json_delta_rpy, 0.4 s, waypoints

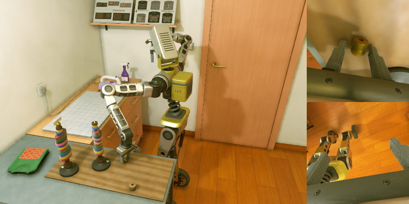R 273 -297 1256, 0 0 -100, 0 -100 0, 110. L 120 527 870, 17 -4 -98, 28 96 0, 42. Base. Camera -535 1504 1894, 37 -80 -47, -91 -41 -2

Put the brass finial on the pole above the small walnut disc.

{"right": {"position": {"x": 0.0, "y": 0.0, "z": -0.1}}, "left": {"position": {"x": 0.0, "y": 0.2, "z": 0.0}, "rotation": {"roll": 0.5, "pitch": 2.3, "yaw": 0.0}}, "base": {"forward": 0.3, "left": 0.0, "turn_left": 0.0}}
